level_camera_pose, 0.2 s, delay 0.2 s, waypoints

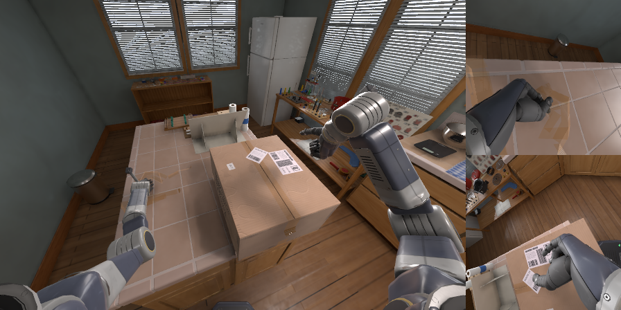R 264 317 442, -35 49 80, 70 70 -12, 28, tips 15 17 125, 15 76 125, 7 43 74, -10 41 66, -22 39 59. L -484 709 572, 10 50 86, 84 -50 19, 0, tips 35 -57 116, 20 -41 122, 5 -38 119, -11 -43 119, -28 -49 109. Base. Head 0 41. Camera 1672, 0 66 75, 100 0 0
R566579361465549580570570488028t500500500i500500500m500500500r500500500l500500500 L379677393510550586584450519000t500500500i500500500m500500500r500500500l500500500 B500500500 E500500

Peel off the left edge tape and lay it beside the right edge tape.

R566579361466549580570570488027t500501499r500500499 Lt482508505i500499500m499493504r499498501
